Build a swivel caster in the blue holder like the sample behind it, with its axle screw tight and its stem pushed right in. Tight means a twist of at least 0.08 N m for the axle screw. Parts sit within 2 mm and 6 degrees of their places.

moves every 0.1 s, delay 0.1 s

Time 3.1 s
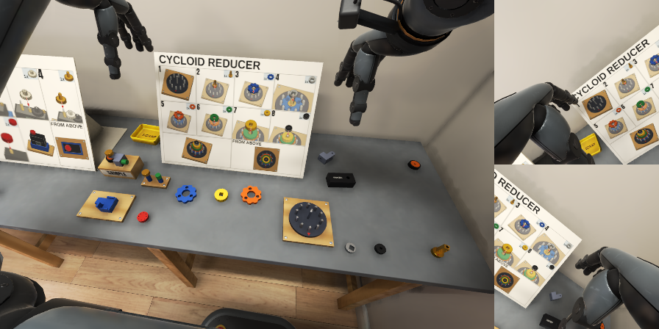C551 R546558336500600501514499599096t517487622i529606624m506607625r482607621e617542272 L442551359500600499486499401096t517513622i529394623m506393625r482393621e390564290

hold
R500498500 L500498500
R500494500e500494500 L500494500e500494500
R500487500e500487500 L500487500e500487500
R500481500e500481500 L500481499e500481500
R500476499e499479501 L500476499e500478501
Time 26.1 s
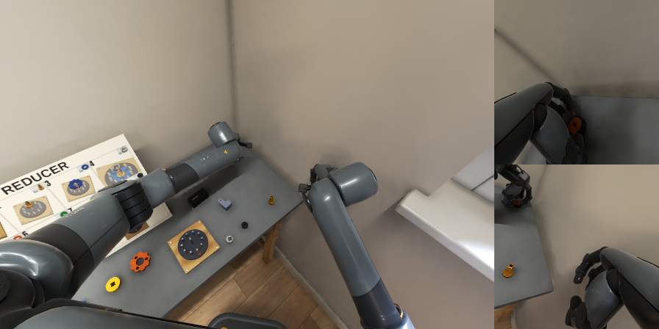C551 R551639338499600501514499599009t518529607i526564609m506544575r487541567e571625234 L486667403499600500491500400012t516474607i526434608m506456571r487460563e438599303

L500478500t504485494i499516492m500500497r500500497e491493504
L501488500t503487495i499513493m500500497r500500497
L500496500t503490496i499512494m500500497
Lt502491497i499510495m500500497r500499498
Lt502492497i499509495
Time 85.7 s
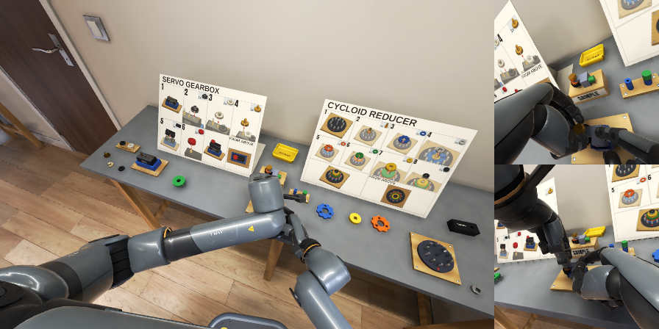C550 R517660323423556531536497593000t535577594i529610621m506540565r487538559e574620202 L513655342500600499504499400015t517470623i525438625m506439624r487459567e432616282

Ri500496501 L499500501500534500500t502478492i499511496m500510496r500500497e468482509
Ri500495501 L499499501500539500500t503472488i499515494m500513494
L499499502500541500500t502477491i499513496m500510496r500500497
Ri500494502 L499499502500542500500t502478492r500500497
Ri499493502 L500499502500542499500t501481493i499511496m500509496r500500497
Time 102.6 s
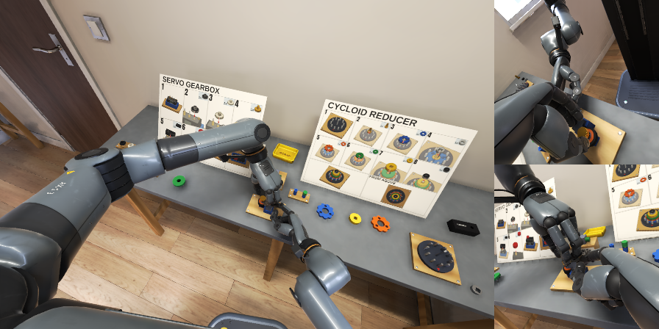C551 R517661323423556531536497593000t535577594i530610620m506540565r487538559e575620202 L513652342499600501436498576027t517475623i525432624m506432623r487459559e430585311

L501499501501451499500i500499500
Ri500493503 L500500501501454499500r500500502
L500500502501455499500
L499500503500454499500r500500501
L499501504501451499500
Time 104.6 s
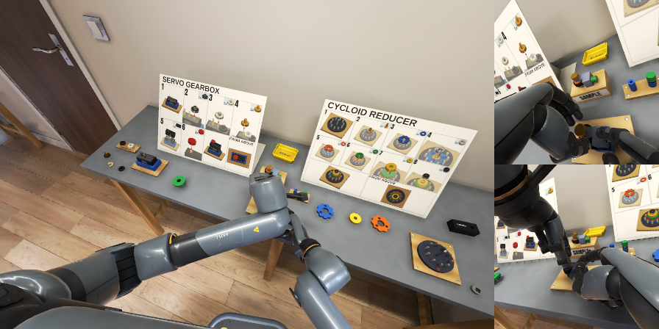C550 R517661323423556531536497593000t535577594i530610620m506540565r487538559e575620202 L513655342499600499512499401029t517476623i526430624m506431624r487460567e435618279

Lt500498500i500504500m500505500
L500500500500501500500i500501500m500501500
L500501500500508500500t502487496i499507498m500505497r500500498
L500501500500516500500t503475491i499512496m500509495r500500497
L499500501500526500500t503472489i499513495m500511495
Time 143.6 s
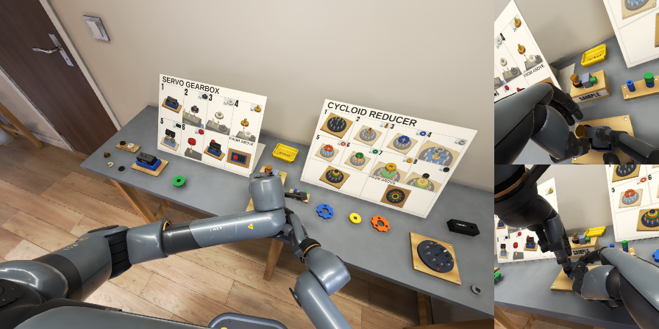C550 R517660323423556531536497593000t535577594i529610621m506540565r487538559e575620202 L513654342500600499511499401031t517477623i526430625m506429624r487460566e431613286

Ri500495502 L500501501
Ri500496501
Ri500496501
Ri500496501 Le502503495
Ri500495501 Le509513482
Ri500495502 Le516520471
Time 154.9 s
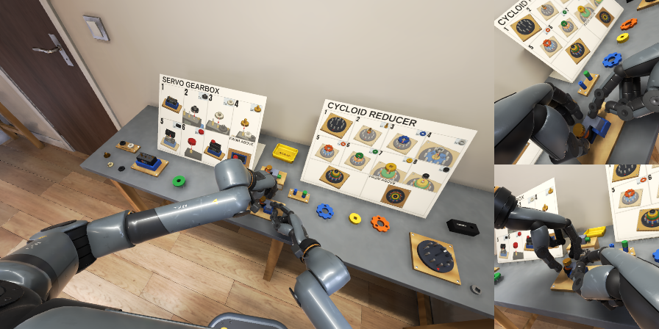C550 R517661323423556531536497593000t535577594i530610621m506540565r487538559e575620202 L513656343500600500423499436032t516478623i526429625m506429624r487460563e415607285

Ri500494502 L500495501t500499500r500500503
Ri500494502 L499490500501499500500
Ri500494502 L493484501505497497500
R501506499i500494502 L485482501511493492500
R502502498i500494502 L473485502519487485500
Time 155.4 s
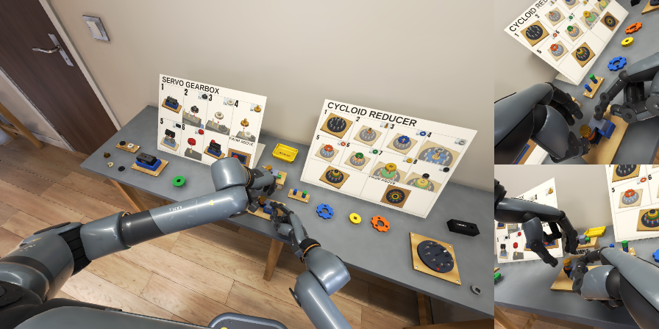C551 R517661323423556531535497593000t535577594i529610621m506540565r487538559e574620202 L511651343503600505426505433031t516477624i526429625m506430624r487460567e413606284

R504498498i500494502 L467490502525484481500
R507493498496499497500i500495501 L469497500526485482500
R510489499497498495500i501496501 L477503498524487485500
R514486501497498493500i501502499 L480507499522488488500
R523482505495495484500i501505499e539490520 L483508499519490491500
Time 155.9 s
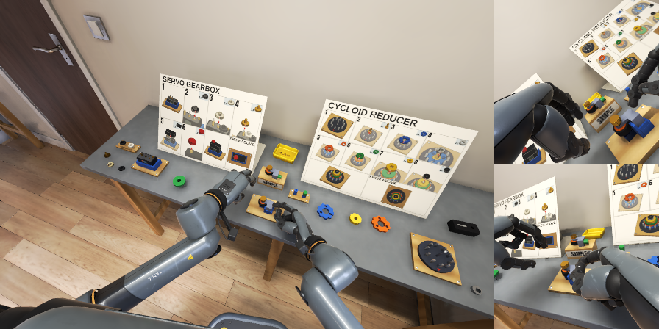C551 R521657322426561528534499594000t535577594i529604622m506540565r487538559e580618203 L498647345525584548453554430031t516477624i526429625m506430624r487460567e410617246

R532478509494491475500e554483536 L485510498515492493500
R538475512492489468500i500503499e558476547 L490509499509494496500
R540474513491488464500e551473554 L496505500504497498500
R533478510492489469500e537475548
R523483508494492477500e523481535 L497502500
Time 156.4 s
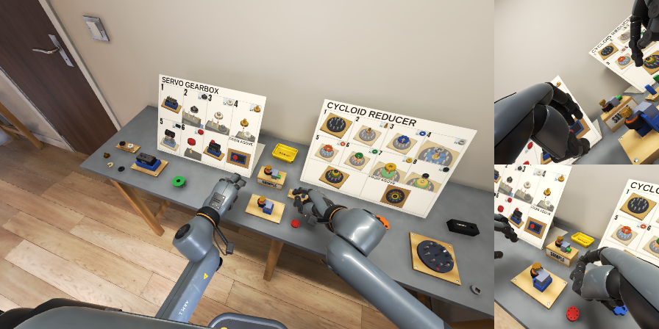C551 R539646326463593508516498599000t535577594i529609621m506540565r487538559e603609221 L492649345526571566465570438031t516477624i526429625m506430624r487460567e442622217

R512491504497495486500 L498500499
hold
hold
R500500500
hold
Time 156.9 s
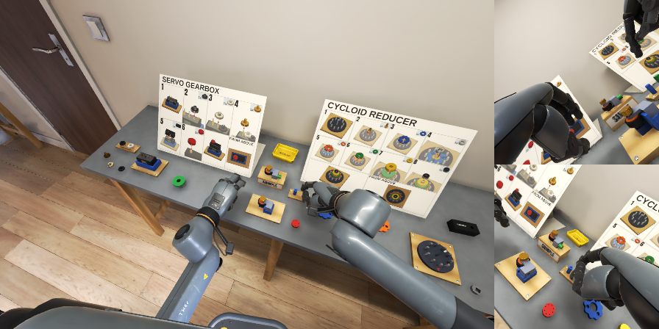C551 R545643327479598503510499600000t535577594i529610621m506540565r487538559e610604231 L492649345526571566465570438031t516477624i526429625m506430624r487460567e443622217

hold
hold
R499500500 L500500499
hold
hold
hold
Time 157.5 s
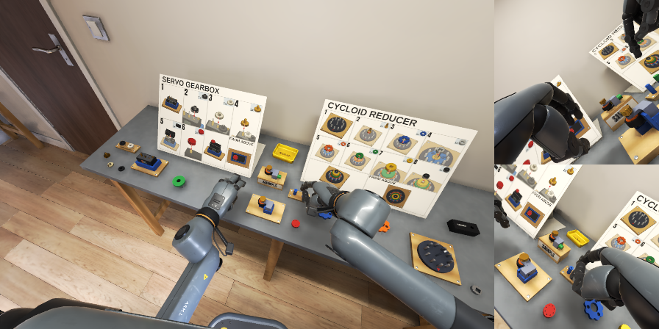C551 R545643327479598503510499600000t535577594i529610621m506540565r487538559e610604231 L492649345526571565465570438031t516477624i526429625m506430624r487460567e443622216

Rt500497504
Rt498481518i500499501m500500502r500500501
Rt492449531i500497502m500501505r500501503
Rt485423525i500496503m500501507r500501504
Rt486436512m500503508r500501504
Rt489456498m500502505r500502504
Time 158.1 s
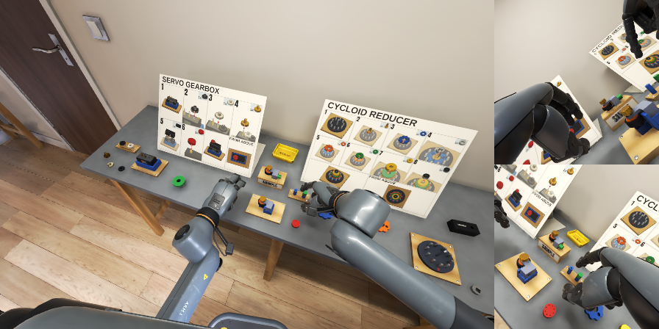C551 R545643327479598503510499600025t529533625i529608622m506541569r487538562e610604231 L492649345526571565465570438031t516477624i526429625m506430624r487460567e443622216

Rt494479495m500502503r500502504
hold
hold
hold
hold
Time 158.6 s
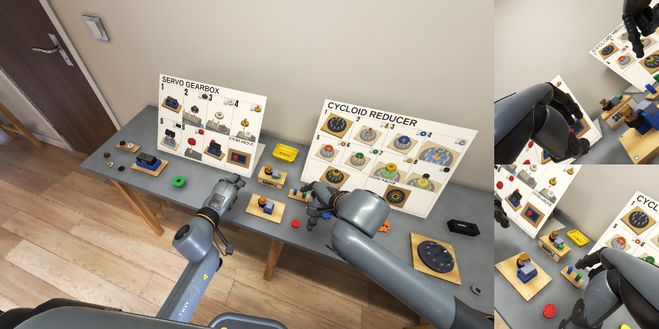C551 R545643327479598503510499600071t517487622i529606624m506544575r487540567e610604231 L492649345526571565465570438031t516477624i526429625m506430624r487460567e443622216

hold
R500502507500501493500t500511502i500496502
R501505516501502483500t500517502i499490502
R502508527501504471500t500517501i499489501
R502511535501505463500t500512500i499488500
R502513538502505460500t500511500i499490500
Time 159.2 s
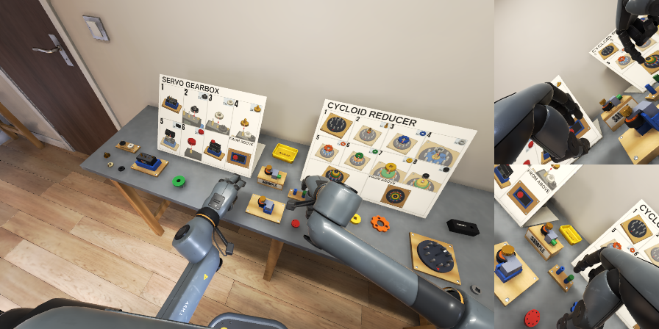C550 R546646334502600504513496599051t517502624i528596625m506544575r487540567e605607243 L492649345526571566465570438031t516477624i526429625m506430624r487460567e443622217

R502515536502504462500t500514500i499489500
R502517528502503472500t500511500i499489500e472498540
R503520518501501484500t500511500i499490500
R503521509501500493500t500506500i499489500
R502518504t500499500i500496500r500500499
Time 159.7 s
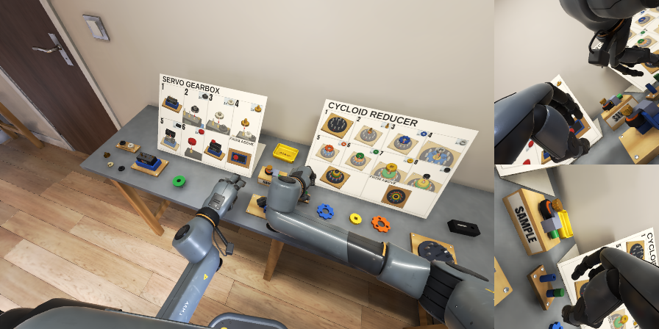C551 R550655350556582504514485598024t517520624i526578625m506544575r487540567e589608266 L492649345526571565465570438031t516477624i526429625m506430624r487460567e443622216

R501513501500500500500t501512497i499484496m500500498r500500497
R500507500t500501500i500496500m500500501r500499500
R499504500t500508499i499490498m500500499r500500499
Rt501518495i498482494m500500497r500500498
Rt499497501i500503501m500500501r500500501
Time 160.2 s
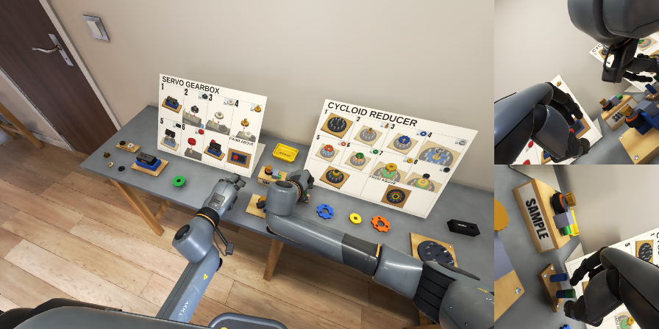C551 R550660351557582505514485598010t517528623i525564624m506544574r487540566e587609267 L492649345526571565465570438031t516477624i526429625m506430624r487460567e443622216

Rm500500502
Rt500488502i501514503r500500502
Rt500494501i500505501
R501499500t500498500i500501500
hold
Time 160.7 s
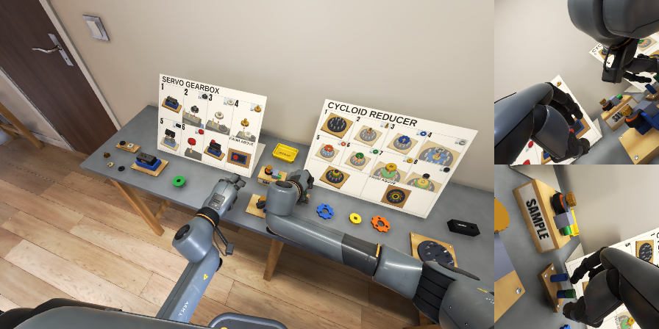C551 R550660351557582505514485598019t517522624i526571625m506544575r487540567e587610267 L492649345526571565465570438031t516477624i526429625m506430624r487460567e443622216

Rt500501500
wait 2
Rt500506500i499494500
R499501500t500512500i499488500
Rt501509498i500491498m500500499r500500499
Rt500501500i500498500m500501500r500500501
Rt500502500i500498500m500501500r500500501
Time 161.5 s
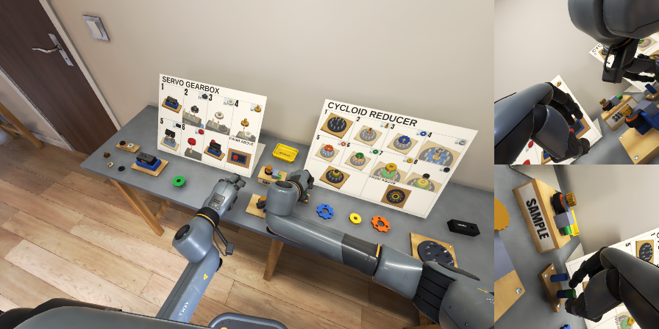C551 R550660351557582505514485598006t517530624i525563625m506544575r487540567e587610267 L492649345526571565465570438031t516477624i526429625m506430624r487460567e443622216

R500499500t500509498i499491497m500500499r500500499
R500496500t502524491i498476489m500500497r500500497
R500492500t504533484i497468482
R499485499t506529487i498472486m500500497r500500497
R499481498t507527488i498473486m500500497r500500497
